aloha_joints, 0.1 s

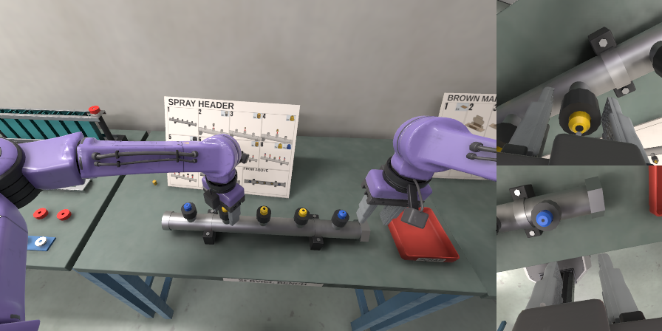R joints 147 58 41 123 -37 -94 78, 416 -246 193, 0 0 -100, 0 -100 0, 40. L joints 105 35 73 109 -53 -94 -119, 452 91 108, 0 0 -100, 61 79 0, 52. Torso joints 728. Base. Head 5 46. Camera 130 6 625, 69 6 -72, 8 -100 0
[1.827, 0.618, 1.273, 1.902, -0.928, -1.639, -2.068, 0.55, 2.564, 1.010, 0.716, 2.139, -0.651, -1.644, 1.364, 0.42, 0.728, 0.000, 0.000, 0.000, 0.079, 0.804]

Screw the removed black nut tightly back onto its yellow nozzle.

[1.833, 0.616, 1.266, 1.901, -0.927, -1.633, -2.029, 0.55, 2.564, 1.011, 0.716, 2.139, -0.652, -1.644, 1.364, 0.42, 0.728, 0.000, 0.000, 0.000, 0.079, 0.804]
